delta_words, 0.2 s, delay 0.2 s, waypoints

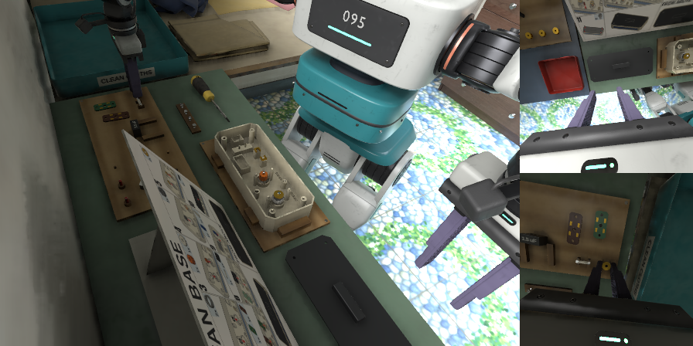R -290 569 794, 0 100 0, -47 0 88, 20. L 273 394 194, 0 100 0, -47 0 88, 50. Base. Camera 583, 7 74 67, 100 -9 0

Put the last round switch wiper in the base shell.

R right 1 up 35 near 1 tipaway 0 close 20 L right 0 B500500500
